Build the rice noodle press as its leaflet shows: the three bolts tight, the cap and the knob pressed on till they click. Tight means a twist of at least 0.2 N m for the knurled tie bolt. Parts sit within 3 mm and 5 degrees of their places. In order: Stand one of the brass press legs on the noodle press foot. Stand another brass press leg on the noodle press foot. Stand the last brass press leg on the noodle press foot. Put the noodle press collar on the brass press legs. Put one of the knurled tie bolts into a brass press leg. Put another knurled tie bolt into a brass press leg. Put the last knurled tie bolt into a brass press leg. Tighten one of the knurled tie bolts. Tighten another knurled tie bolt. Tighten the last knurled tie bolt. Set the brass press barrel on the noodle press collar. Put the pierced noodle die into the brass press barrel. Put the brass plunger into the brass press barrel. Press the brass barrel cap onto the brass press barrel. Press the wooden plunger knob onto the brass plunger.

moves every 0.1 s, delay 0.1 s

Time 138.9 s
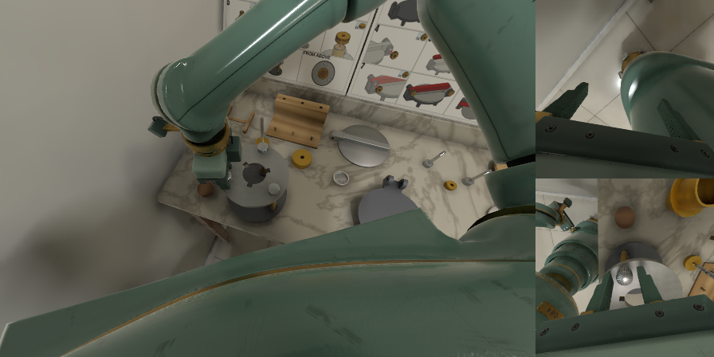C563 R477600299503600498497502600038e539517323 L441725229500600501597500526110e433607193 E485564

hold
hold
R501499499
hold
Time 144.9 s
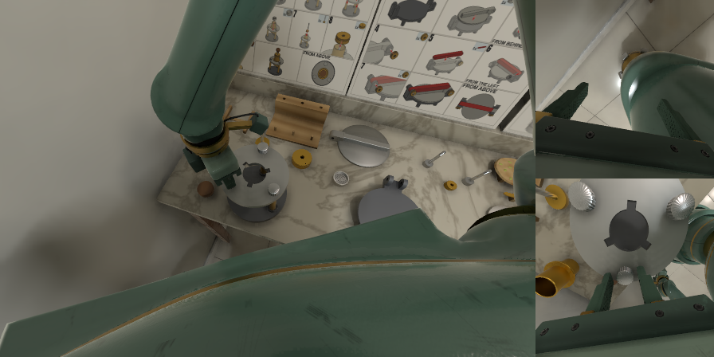C563 R478600299500600502554502416038e523489302 L441725229500600501597500526110e433607193 E485564

R500500500499445499500
R500500501499439499500
R500500501499438499500
R500500500499438499500
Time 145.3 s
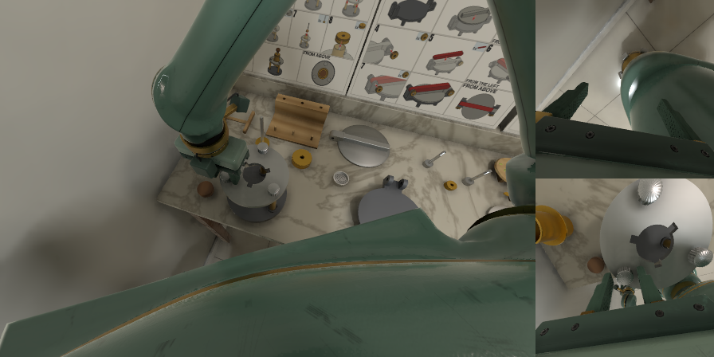C563 R478599299500600500597500477038e528495310 L441725229500600501597500526110e433607193 E485564

R500500500499438499500
R500500500499438500500
R501500499499438500500
R501500499499439499500
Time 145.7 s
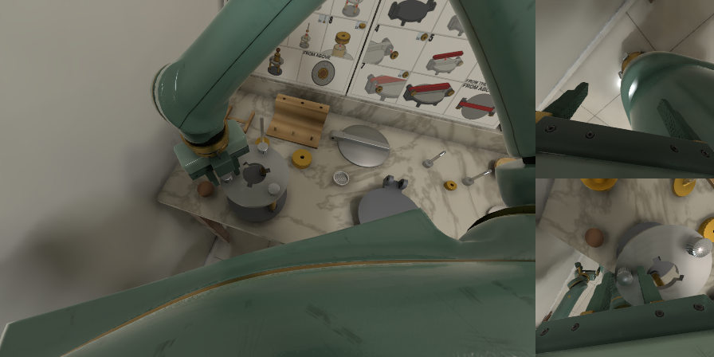C563 R477599299501600499578500562038e534505318 L441725229500600501597500526110e433607193 E485564

R500500500499438499500
R499500500499438499500
R500500499499438499500
R501500499500439499500
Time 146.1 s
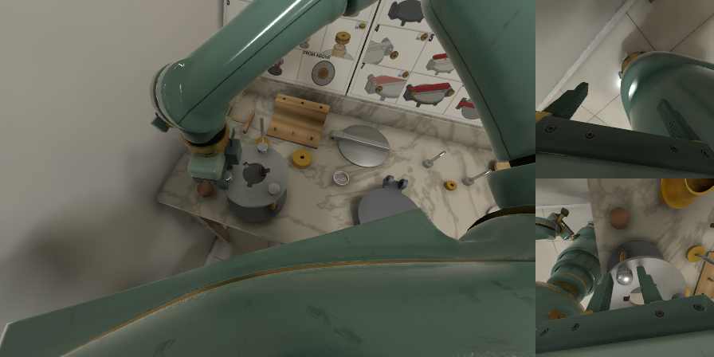C563 R477599299503600500489501599038e539517323 L441725229500600501597500526110e433607193 E485564

R500500500500452500500
R500500500500475500500
hold
hold
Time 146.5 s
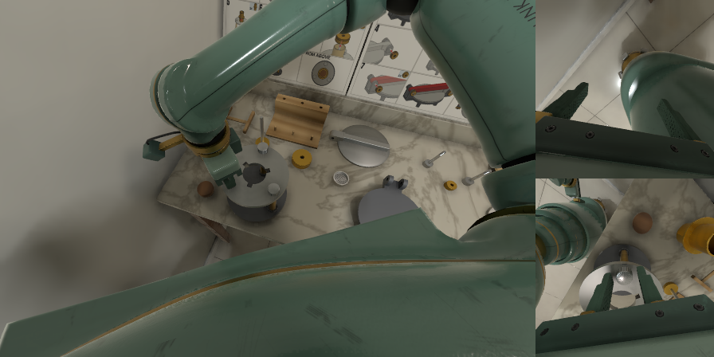C563 R477600299503600501447501585038e540522324 L441725229500600501597500526110e433607193 E485564

hold
R500499499500500500500
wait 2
R500500500
R500500500500500500496
hold
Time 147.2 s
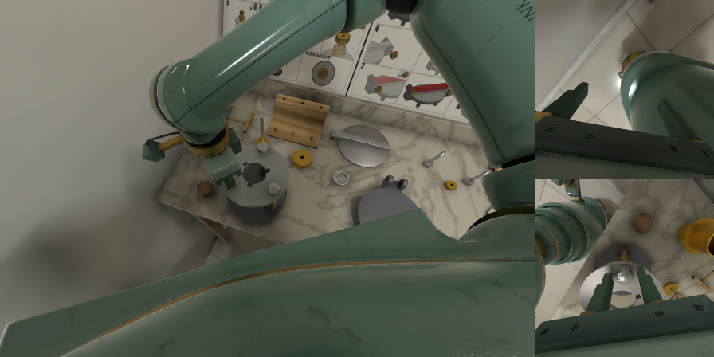C563 R477599298503600501448501585038e540521324 L441725229500600501597500526110e433607193 E485564

R500500500500500500496
hold
R500500500500500500496
hold
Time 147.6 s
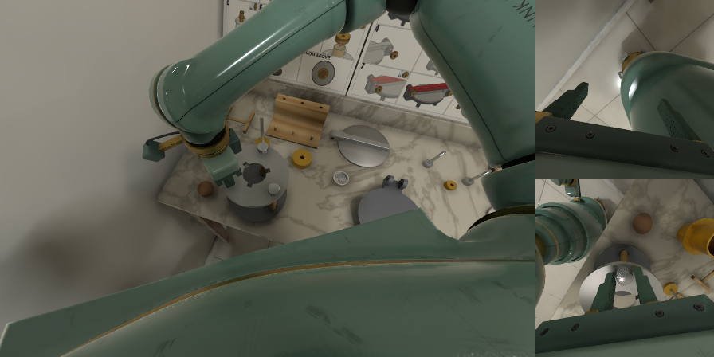C563 R477600299503600501447501585030e540522324 L441725229500600501597500526110e433607193 E485564

R501499499500500500496
hold
R500499500500500500496
hold
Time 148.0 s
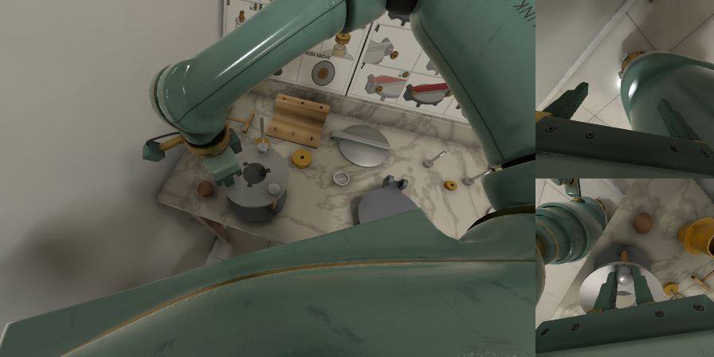C563 R477600298503600501447501585025e540522324 L441725229500600501597500526110e433607193 E485564

hold
hold
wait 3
R500499500500509500500
R500499500500525500500
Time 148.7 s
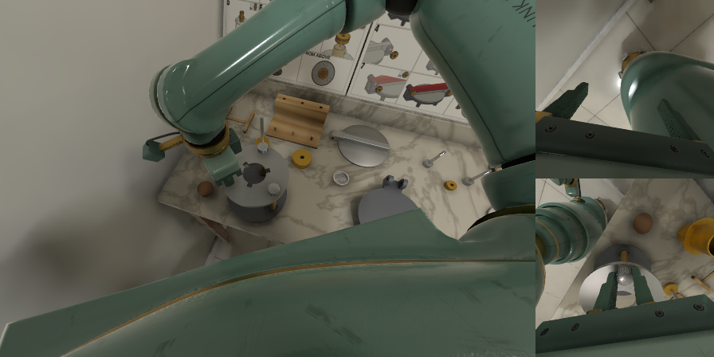C563 R477600299503600500451501587024e540521324 L441725229500600501597500526110e433607193 E485564

R500499500501537500500
R500499500501541500500
R500499500501541501500
R500499500501541501500
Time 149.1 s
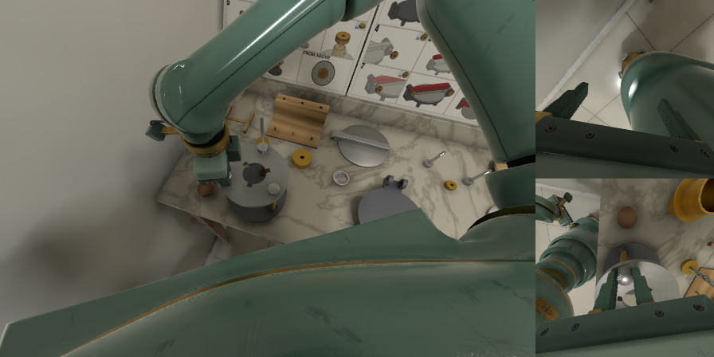C563 R477600299503600499498501600024e538517323 L441725229500600501597500526110e433607193 E485564

R500499500501541501500
R500499500501541500500
R501499500501541500500
R501499500501541500500
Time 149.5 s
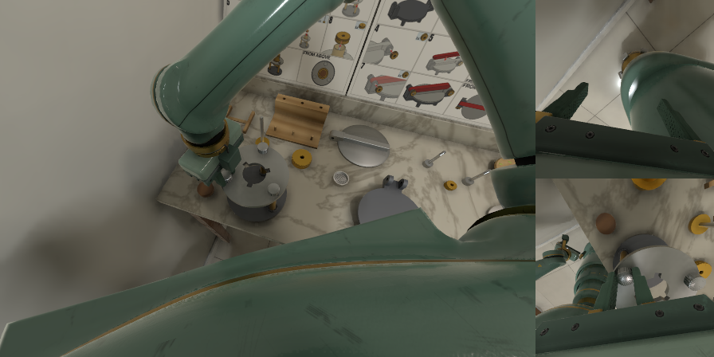C563 R477600299502600499554500584024e536510320 L441725229500600501597500526110e433607193 E485564

R501499499501541500500
R501499499501541500500
R500499499501541500500
R500499499501541500500
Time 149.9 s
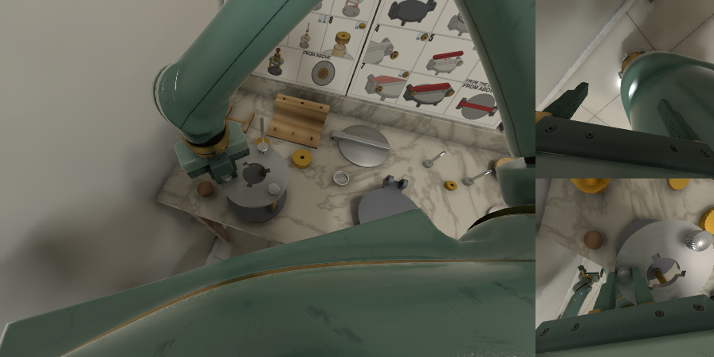C563 R477600299501600499592500539024e534504317 L441725229500600501597500526110e433607193 E485564

R500499499501541500500
R500499499501541500500
R501499499501541500500
R501499499501541500500
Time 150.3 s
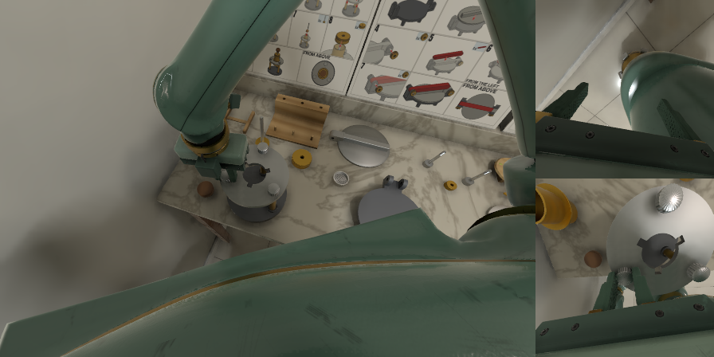C563 R478600299500600500598500480024e530498312 L441725229500600501597500526110e433607193 E485564

R501499499501541500500
R500499500501541500500
R500499500501541500500
R500499500501533501500
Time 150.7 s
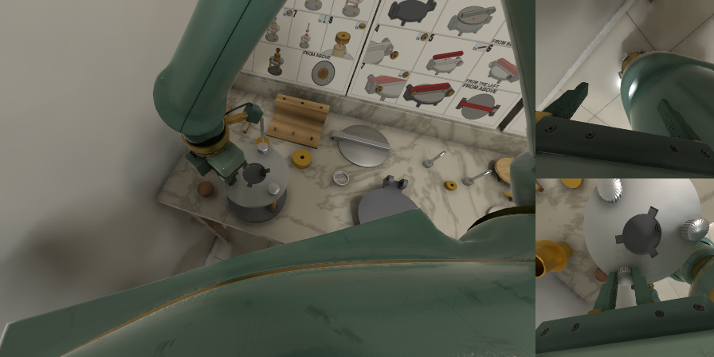C563 R478600299500600501570500428024e526492306 L441725229500600501597500526110e433607193 E485564

R500499500501517501500
hold
hold
R500500500500500500515
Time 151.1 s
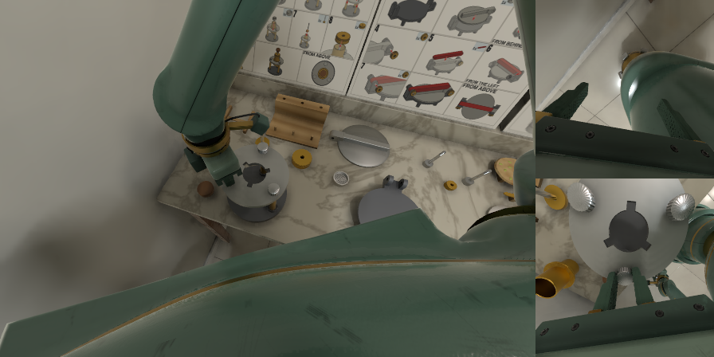C563 R478600299500600501552501415024e523489303 L441725229500600501597500526110e433607193 E485564

R500500500500500500514
hold
hold
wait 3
R500499499500487500500
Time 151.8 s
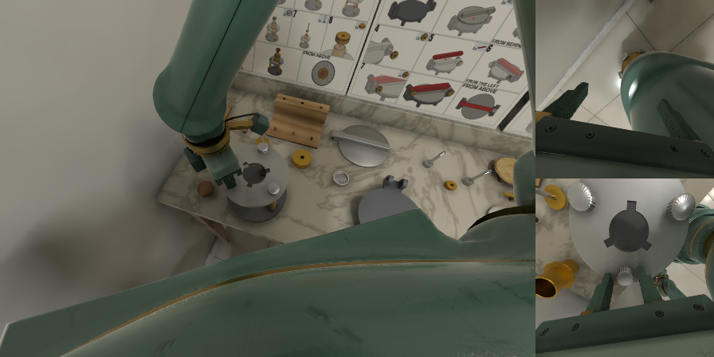C563 R478600299500600501552501415038e523489303 L441725229500600501597500526110e433607193 E485564

R500499499499463500500
R501500500499445499500
R501500501499439499500
R500500500499438499500
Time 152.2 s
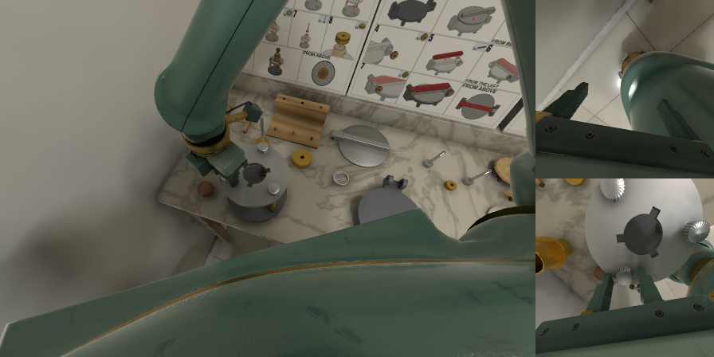C563 R478600299500600500584500446038e527493308 L441725229500600501597500526110e433607193 E485564

R500500499499438499500
R500500500499438499500
R500500500499438499500
R500500500499439500500
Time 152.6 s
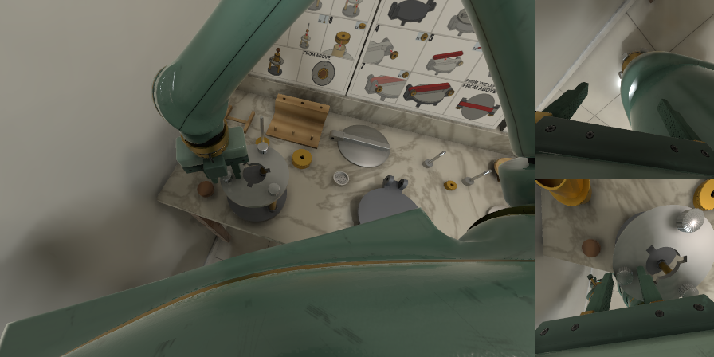C563 R478600299501600499595499533038e533503316 L441725229500600501597500526110e433607193 E485564

R500500499499438500500
R501500499499438499500
R501500500499438499500
R500500500499438499500
